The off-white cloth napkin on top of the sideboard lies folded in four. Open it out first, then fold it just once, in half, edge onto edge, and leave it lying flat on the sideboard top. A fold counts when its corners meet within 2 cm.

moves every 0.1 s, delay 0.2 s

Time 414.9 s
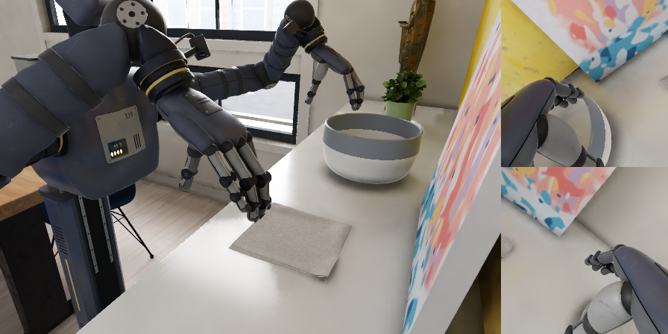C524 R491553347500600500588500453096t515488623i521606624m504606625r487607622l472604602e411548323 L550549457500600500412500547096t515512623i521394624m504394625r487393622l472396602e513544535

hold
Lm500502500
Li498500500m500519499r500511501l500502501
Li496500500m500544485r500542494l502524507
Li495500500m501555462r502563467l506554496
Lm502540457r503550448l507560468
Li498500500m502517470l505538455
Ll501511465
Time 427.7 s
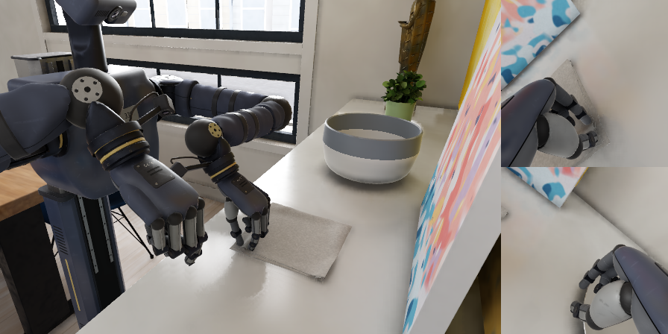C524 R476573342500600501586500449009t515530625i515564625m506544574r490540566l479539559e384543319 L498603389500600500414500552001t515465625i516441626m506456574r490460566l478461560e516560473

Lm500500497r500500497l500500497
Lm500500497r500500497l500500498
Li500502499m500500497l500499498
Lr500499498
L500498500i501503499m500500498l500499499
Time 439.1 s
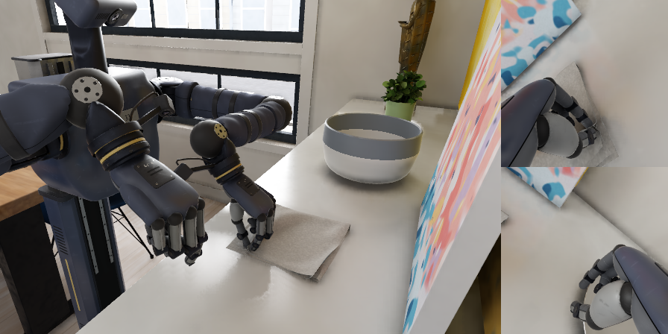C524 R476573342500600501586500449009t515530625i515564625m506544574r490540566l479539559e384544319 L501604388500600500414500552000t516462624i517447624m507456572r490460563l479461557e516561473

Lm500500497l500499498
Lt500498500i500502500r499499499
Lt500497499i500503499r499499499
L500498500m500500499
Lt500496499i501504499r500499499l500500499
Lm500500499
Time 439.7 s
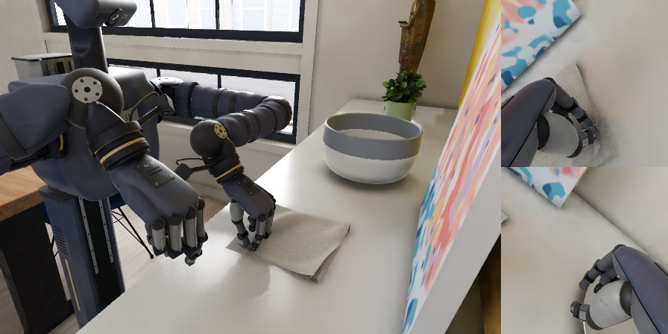C524 R476573342500600501586500449009t515530625i515564625m506544574r490540566l479539559e384544319 L501603388500600500414500552000t515462624i517447625m507456568r490459560l479460555e516561473

hold
Lt500495499
L501497501
L502493501
L504488501i500505498
L505484502
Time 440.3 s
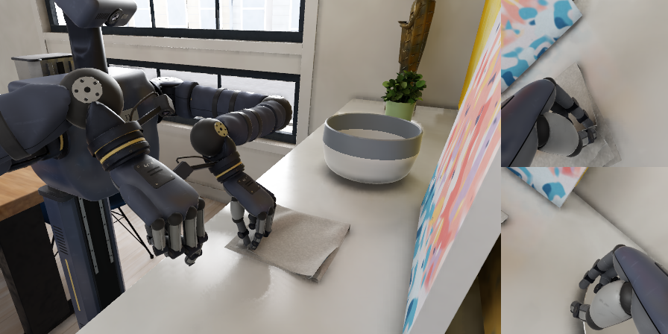C524 R476573342500600501586500449009t515530625i515564625m506544574r490540566l479539559e384544319 L501602388500600500414500552000t515462624i517447625m507456567r490458559l478460554e517560473

L505486502
L502493501
Li501505499
hold
L500500500
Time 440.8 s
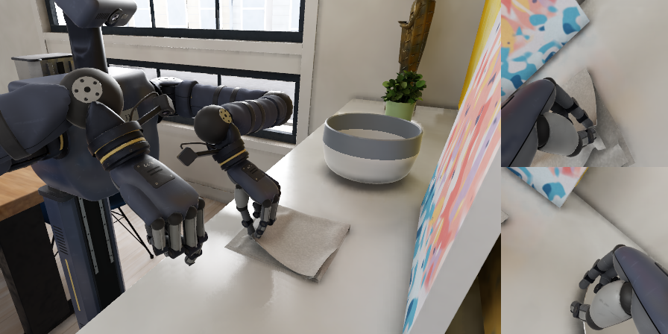C524 R476573342500600501586500449009t515530625i515564625m506544574r490540566l479539559e384544319 L503597389500600500414500552000t515462624i517447625m507456567r490458559l478460554e517557474

Lt500494498
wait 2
R501500503 L504494502498508501500
R502501505 L509488504496515503500
R503501508 L511486506496517504500e508497529
R504502510 L511487506496517504500
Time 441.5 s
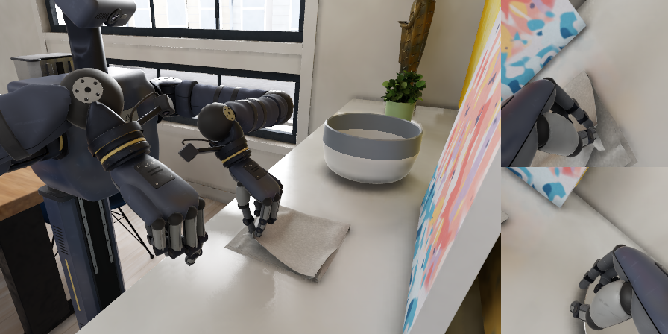C524 R476573343500600501586500449009t515530625i515564625m506544574r490540566l479539559e385543319 L504594389498600498421500561000t515462624i517448625m507456567r490458559l478460554e519557479

R504503510 L511487504496517504500
R504504510 L512490504496517505500
R505504512 L512492504496517505500
R506504514 L513494505496517505500
R507505516 L513497505497517506500
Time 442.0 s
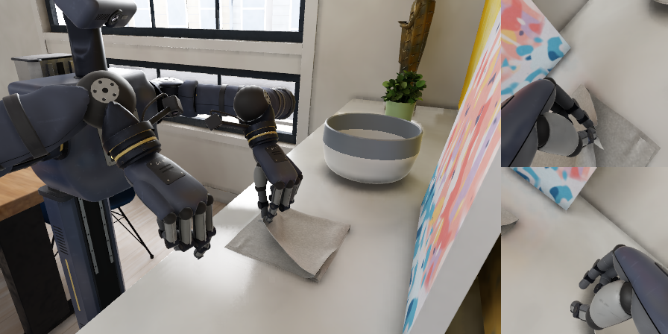C524 R479575348500600500586500449009t515530625i515564625m506544574r490540566l479539559e389543320 L510588391488599493445500583000t515462624i517448625m507456567r490458559l478460554e521559492

R507506517 L514499504497517506500
R509507519 L515500503497517506500i501505498
R510507522e521493504 L515501504498516507500
R511509525 L516500504498516507500
R511510527 L516500503498517507500
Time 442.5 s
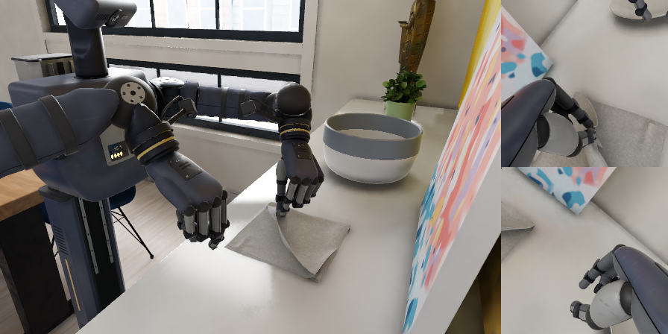C524 R483578359500600501586500449009t515530625i515564625m506544574r490540566l479539559e399542321 L518587394475596494474499596000t515462624i517448625m507456567r490458559l478460554e521564497

R512512529500501500500 L515501503499517507500
R513513529 L516501503500516507500
R513515530 L516501502500516507500
R513517530 L515502502500516507500
R513520530 L513505502501516507500
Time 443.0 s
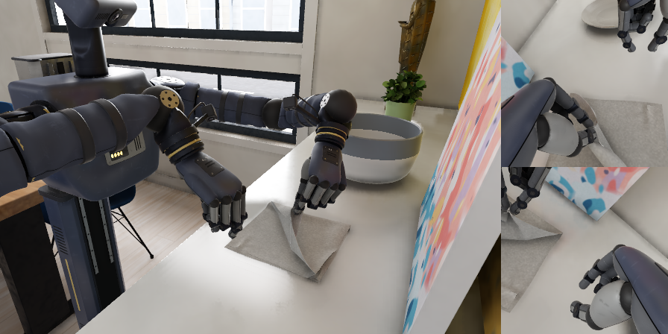C524 R490585374500600500586500449009t515530625i515564625m506544574r490540566l479539559e415541326 L526587396460592502505500600000t515462624i517448625m507456567r490458559l478460554e520566489

R512521528e530504515 L512508502502515506500
R509519523 L510509501501512505500
R507515517 L506507501501508504500
R503508510 L502504501
hold
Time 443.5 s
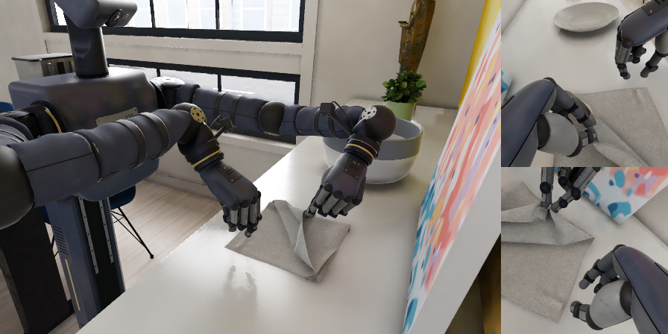C524 R496596389500600500586500449009t515530625i515564625m506544574r490540566l479539559e430544333 L531591397452586514529500596000t515462624i517448625m507456567r490458559l478460554e516564473

R499500500 L500500501
hold
hold
R500500500500501500500 L503499501498501495500
L506498502497501489500t500498499i499501499m500500501r500500501l501500501
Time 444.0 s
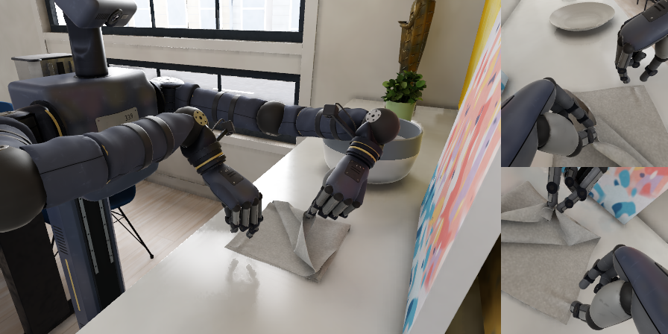C524 R496596389500600500586500449009t515530625i515564625m506544574r490540566l479539559e431545333 L531591397452587515529500596000t515462624i517448625m507456567r490458559l478460554e516564473

L506498503496501487500t500504500i499493500m500500505r500500503l501501502e506496516
L504498503495503486500t500509500i498488500m499500507r500499504l501502503
L502499502495505486500l501502503
R500500500 L501500501495506487500r500500502l500500502
L501501501495506487500l500500501
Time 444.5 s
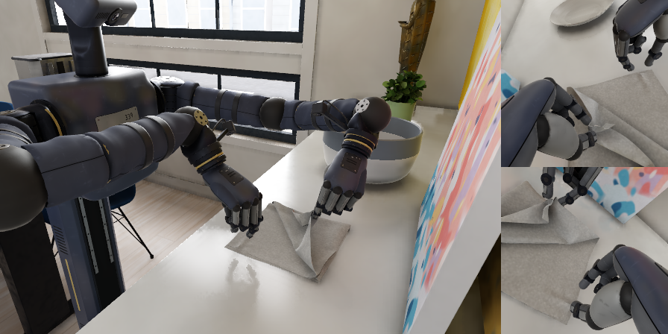C524 R496596389500600500585500448009t515530625i515564625m506544574r490540566l479539559e431544333 L535591398477597509535500594008t515470624i515437625m506456574r490458563l479462557e519563480

L500501502494507488500r500501501l500500501
L500501502494508488500r500501501l500500501
L499501501495507489500
L499500501497504494500r500501501l500499501
L499500500499502498500r500501501
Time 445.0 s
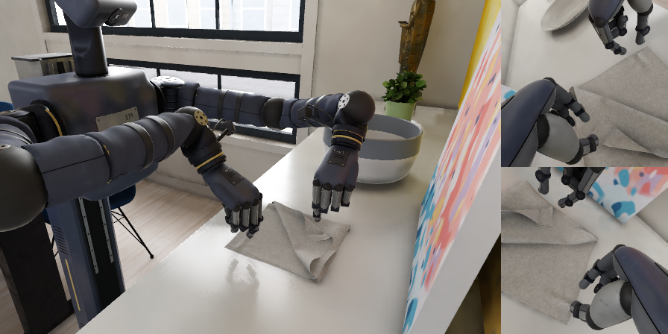C524 R496596389500600500585500448009t515530625i515564625m506544574r490540566l479539559e431544333 L536591399498600501546500589010t515471624i515436625m506456574r490459565l479462559e520564487

L500500500
hold
L499500501499499499500t500497500i500503500
L493502506497498496500t500496500i500504500
L486506513496496492500t500496500i500504500e503506533
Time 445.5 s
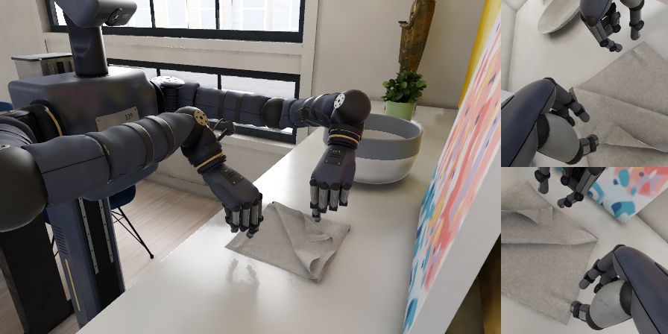C524 R496596389500600500585500448009t515530625i515564625m506544574r490540566l479539559e431544333 L536592399501600500547500588009t515470624i515437625m506456574r490460566l479461559e520565488

L483509517495494489500t500496500i501505500
L483510517494493487500t500497500
L484510514494492487500t500497500
L485510511495492488500t501495498i501506498
L488510509496492488500t500499500i499500500
